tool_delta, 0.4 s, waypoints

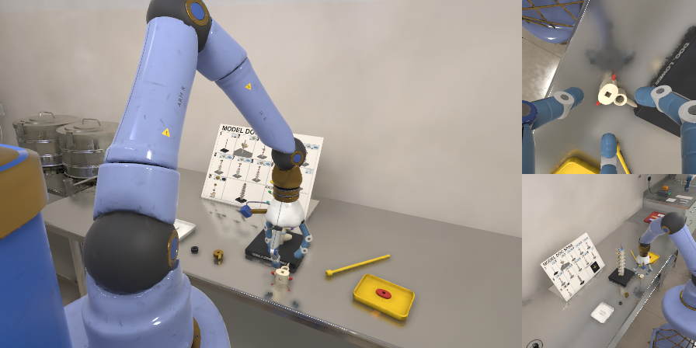R 67 445 649, 0 100 0, 42 0 91, 59, tips 0 -37 147, 33 19 147, -33 19 146. Base. Camera 525, 1 35 94, 100 -4 0

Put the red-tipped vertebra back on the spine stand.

R498502561499501499499t500500499i500500500m500500500
